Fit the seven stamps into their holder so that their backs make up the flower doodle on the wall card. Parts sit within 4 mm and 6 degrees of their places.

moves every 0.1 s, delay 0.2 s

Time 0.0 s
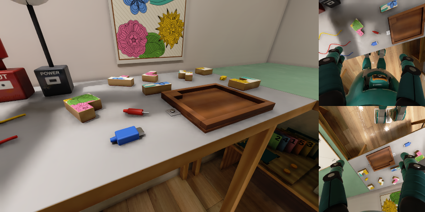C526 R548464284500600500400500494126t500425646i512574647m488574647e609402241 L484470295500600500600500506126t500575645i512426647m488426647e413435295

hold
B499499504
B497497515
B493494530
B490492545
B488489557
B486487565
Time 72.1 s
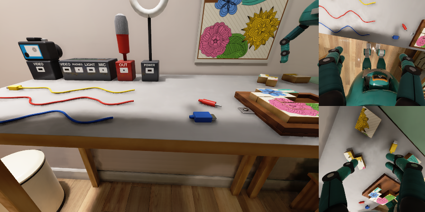C527 R609512348499600499558500418065t500458646i512540647m488540647e625457275 L484472293500600500600500506126t500575645i512426647m488426647e413436293

R509500508500517500500
R509500508500517500500
R510500508500517500500
R511500508500517500500
R511500508500516500500
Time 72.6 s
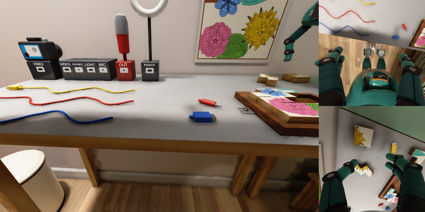C527 R614512352500600500528500404065t500458646i512540647m488540647e623458278 L484472293500600500600500506126t500575645i512426647m488426647e413436293

R515501512500512500500
R518504515500507499500
R516514513500504499500
R511522509
R506516505
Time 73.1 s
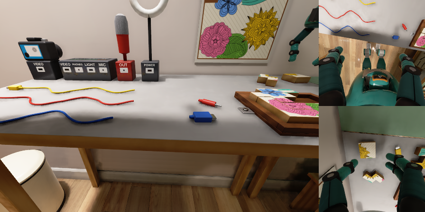C527 R622513359500600500506500400065t500458646i512540647m488540647e619460283 L484472293500600500600500506126t500575645i512426647m488426647e413436293

R502506501
hold
R500500500
hold
hold
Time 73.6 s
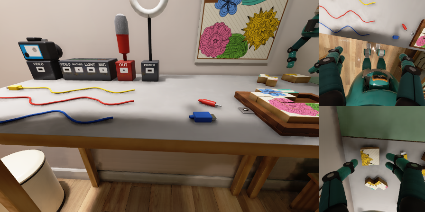C527 R624519360500600500505500400065t500458646i512540647m488540647e617463286 L484472293500600500600500506126t500575645i512426647m488426647e413436293

R499504502
R499509503
R500512502
R500512501
R500511501
R499510500
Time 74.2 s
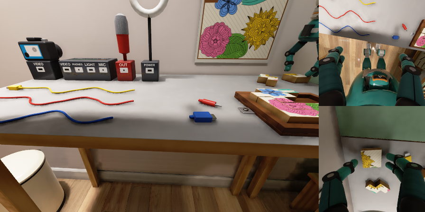C527 R624522361500600500506500400065t500458646i512540647m488540647e616464287 L484472293500600500600500506126t500575645i512426647m488426647e413436293

R499507500
hold
R500500500
hold
Rt500504500i500496500m500496500
Rt500505500i500495500m500495500
Ri500495500m500495500
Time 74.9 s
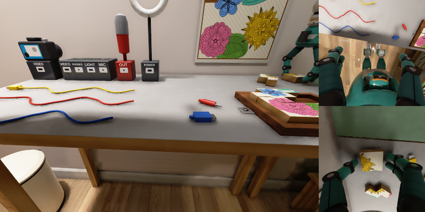C527 R624526361500600500505500400065t500458646i512540647m488540647e615466287 L484472293500600500600500506126t500575645i512426647m488426647e413436293

Rt500505500i500495500m500495500
Rt500505500i500495500m500495500
Rt500505500i500495500m500495500
Rt500505500i500495500m500495500
Rt500501500i500499500m500499500
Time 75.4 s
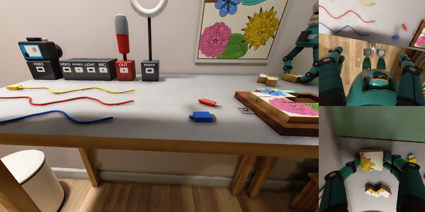C527 R624526361500600500505500400052t500465646i512534647m488534647e615466287 L484472293500600500600500506126t500575645i512426647m488426647e413436293

Rt500506499i500496499m500496499
Rt500511497i500493498m500492498
Rt500515496i500490497m500489497
Ri500490498m500490498
Ri500489498m500489498
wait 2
R500487500
R500475500
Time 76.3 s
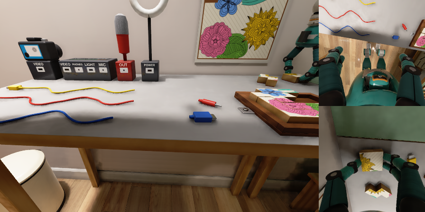C527 R624526361500600500505500400046t500468645i512531646m488531646e615466287 L484472293500600500600500506126t500575645i512426647m488426647e413436293

R498471496500501501500
R495474490
R491481483500501500500
R486488477500502500500
R484495474
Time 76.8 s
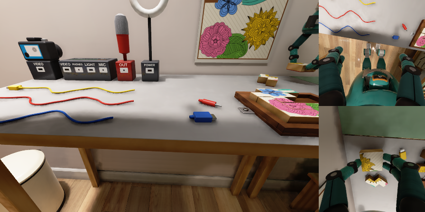C527 R622515359499600500505500400046t500468645i512531646m488531646e618461285 L484472293500600500600500506126t500575645i512426647m488426647e413436293

R484498474499501500500
R484500474499502501500
R484500474
R485500474500501500500
R484500473500501500500
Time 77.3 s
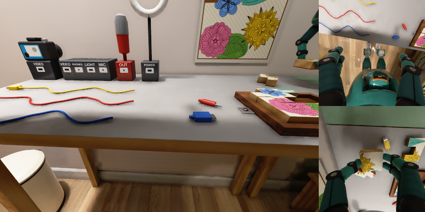C527 R614512346500600500502500400046t500468645i512531646m488531646e627457272 L484472293500600500600500506126t500575645i512426647m488426647e413436293

R484499473499502501500
R484498474499502501500
R484500474
R484500473500501500500
R485500474500502500500
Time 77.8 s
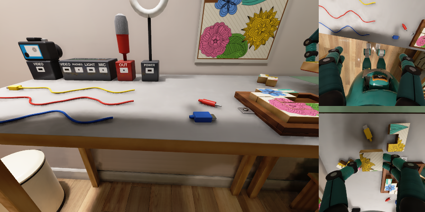C527 R605511332500600500499500400046t500468645i512531646m488531646e632452262 L484472293500600500600500506126t500575645i512426647m488426647e413436293

R485500474499502501500
R484500475
R485500474500501501500
R485499474500502500500
R485499474
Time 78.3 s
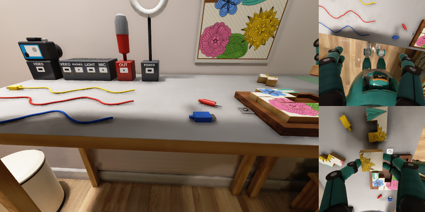C527 R597512317500600500496500400046t500468645i512531646m488531646e634446253 L484472293500600500600500506126t500575645i512426647m488426647e413436293

R484500474499501501500
R485500474499501501500
R486501474
R487503475
R489512481
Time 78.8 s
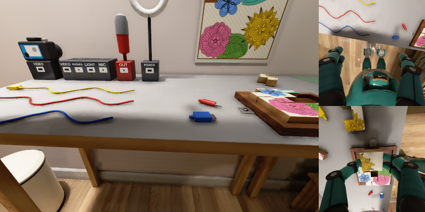C527 R588511303499600500494500400046t500468645i512531646m488531646e635441246 L484472293500600500600500506126t500575645i512426647m488426647e413436293

R493519488
R496514494
R499505498
hold
hold
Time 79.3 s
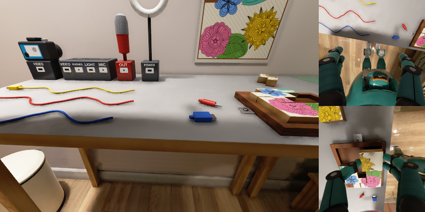C527 R583517294499600499494499400046t500468645i512531646m488531646e635439243 L484472293500600500600500506126t500575645i512426647m488426647e413436293

hold
R500502500
R501504500
R501505500
R500505500
R499506500
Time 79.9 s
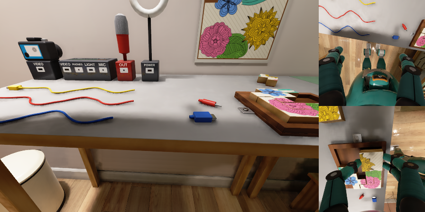C527 R583519294499600499494499400046t500468645i512531646m488531646e635439244 L484472293500600500600500506126t500575645i512426647m488426647e413436293

R500506500
R500505500
R500504500
hold
hold
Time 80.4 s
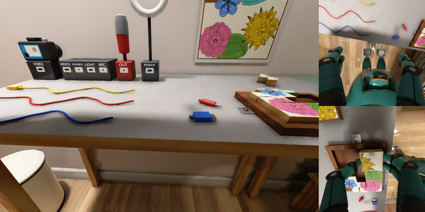C527 R583522294499600499494499400046t500468645i512531646m488531646e635440245 L484472293500600500600500506126t500575645i512426647m488426647e413436293

R500500500
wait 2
R500502499
R500503499
R500503499
R499503499
R499503499
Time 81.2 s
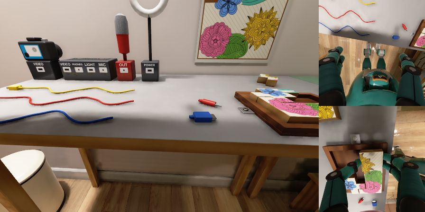C527 R583523294499600499494499400046t500468645i512531646m488531646e635441245 L484472293500600500600500506126t500575645i512426647m488426647e413436293

R500502499
hold
R500500499
R500499499
hold
R500500499
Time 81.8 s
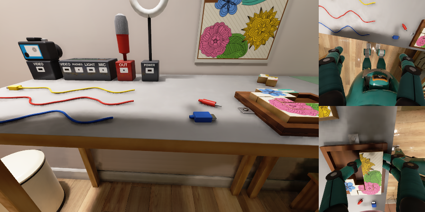C527 R583524293499600499494499400046t500468645i512531646m488531647e635441245 L484472293500600500600500506126t500575645i512426647m488426647e413436293

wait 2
Rt500511498i500493499m500492499
Rt500504500i500498500m500497500
Rt500499500i500501500m500501500
Rt500498500i500502500m500502500
Rt500497500i500504500m500504500
Rt500497500i500505500m500505500
Ri500504500
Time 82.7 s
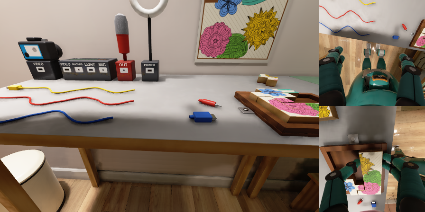C527 R583524293499600499494499400050t500465646i512532646m488532647e635441245 L484472293500600500600500506126t500575645i512426647m488426647e413436293

Ri500502500
Ri500501500
hold
Ri500501500
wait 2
R500485500
R501472501
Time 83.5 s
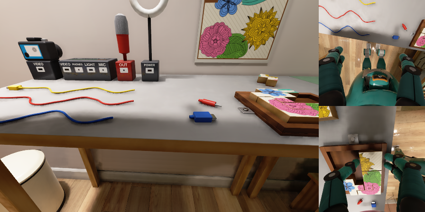C527 R583524293499600499494499400057t500462646i512537646m488536647e635441245 L484472293500600500600500506126t500575645i512426647m488426647e413436293

R509472505e500493488
R518480509500499500500t500503500i500497500m500497500
R525488513t500504499
R529496514500499499500t500503500m500497500
R530499515t500503500
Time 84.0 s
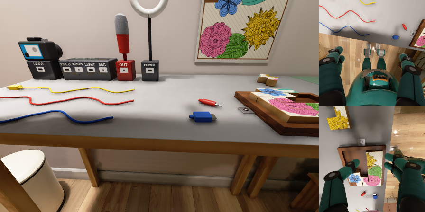C527 R589512296499600499494499400055t500463646i512536646m488536647e635437240 L484472293500600500600500506126t500575645i512426647m488426647e413436293

R530500515500499500500t500506499i500495499m500495499
R530500515500499500500t500504500i500495500m500495500
R530500514501499499500t500504500m500495500
R531502514501499499500t500499500i500500501m500500501
R529505514t500504500i500498500m500497500
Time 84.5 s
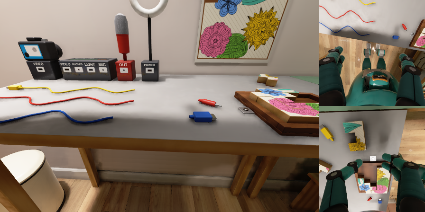C527 R605512304499600499496499400044t500470645i512530646m488530646e635436237 L484472293500600500600500506126t500575645i512426647m488426647e413436293

R522514511500499500500t500501500m500498500
R513522507t500504499i500497499m500496499
R506516503t500499500i500498500m500499500
Rt500499500
hold
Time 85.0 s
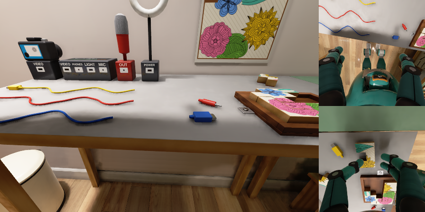C527 R617519309499600499498499400038t500473645i512528646m488527646e635438240 L484472293500600500600500506126t500575645i512426647m488426647e413436293

hold
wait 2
R499504502
R498509504
R498511503
R500510501500500499500
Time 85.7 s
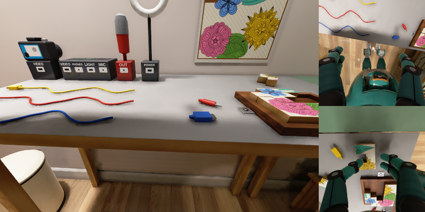C527 R617519310500600500498500400039t500471645i512527646m488527647e635438241 L484472293500600500600500506126t500575645i512426647m488426647e413436293

R500510500
R499510500
R499507500
hold
hold
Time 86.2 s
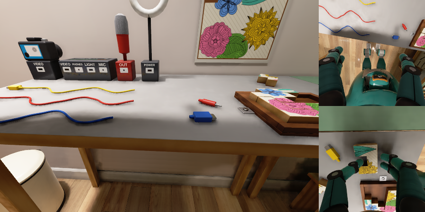C527 R616525310500600500498500400039t500471645i512527646m488527647e635440243 L484472293500600500600500506126t500575645i512426647m488426647e413436293

hold
R501500500
R501501500t500503500i500496500m500495500
R501502500t500504500
Ri500496500m500495500
Rt500504501i500496501m500495500
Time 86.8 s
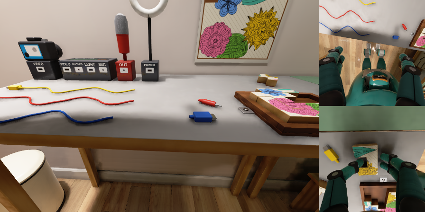C527 R616526310500600500498500400036t500473645i512526646m488525647e635441243 L484472293500600500600500506126t500575645i512426647m488426647e413436293

Rt500504501i500496501m500495500
Rt500504500i500495500m500495500
Rt500505500i500494500m500494500
Rt500506500i500494500m500494500
Rt500501500i500497500m500500499
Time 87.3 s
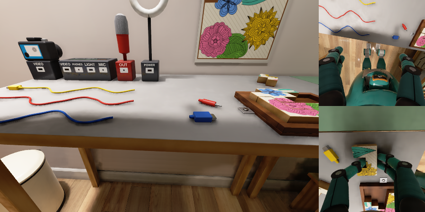C527 R616526310500600500498500400024t500478646i512520647m488519647e635441243 L484472293500600500600500506126t500575645i512426647m488426647e413436293

Rt500506498i500495498m500495498
R500500500t500512495i500491496m500491496
Rt500516493i500488495m500487495
hold
R500498500500499500500t500516494i500488496m500487496
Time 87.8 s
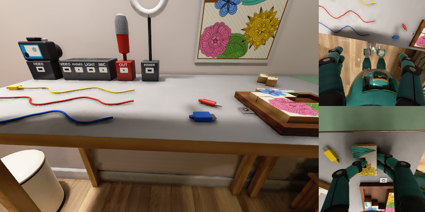C527 R616526310500600500498500400021t500480646i512517647m488517647e635441243 L484472293500600500600500506126t500575645i512426647m488426647e413436293

R500491501500497500500
R500483501500494500500t500515494
R500482501500489500500
R500485501500486500500
R499488500500484500500
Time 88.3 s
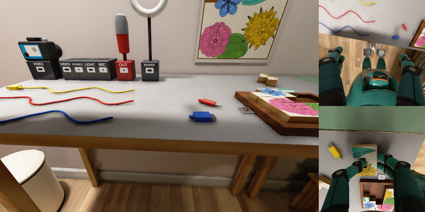C527 R616521311500600500505500400020t500480645i512517647m488517647e635440242 L484472293500600500600500506126t500575645i512426647m488426647e413436293

R498488500500484500500
R496488500500484500500
R494489500500483500500
R492492499500483500500
R490493499500483500500
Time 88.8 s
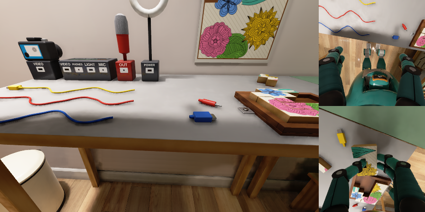C527 R615515311501600500534500406020t500480645i512517647m488517647e635438241 L484472293500600500600500506126t500575645i512426647m488426647e413436293

R488495499499484500500
R487497500499484500500
R488498501500484500500
R488498500500484501500
R488499499500483501500
